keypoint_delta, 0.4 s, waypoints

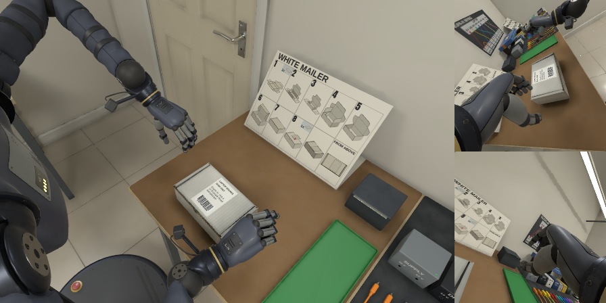R 101 606 315, 74 50 45, 43 -87 26, 24, tips 15 20 125, 15 74 126, 7 44 74, -10 40 66, -22 39 60. L -144 598 564, 12 99 -7, -85 14 50, 59, tips 15 -10 125, 21 -84 125, 4 -84 126, -12 -84 122, -27 -87 109. Base. Camera 1569, 1 75 67, 100 -1 0

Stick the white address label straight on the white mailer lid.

done
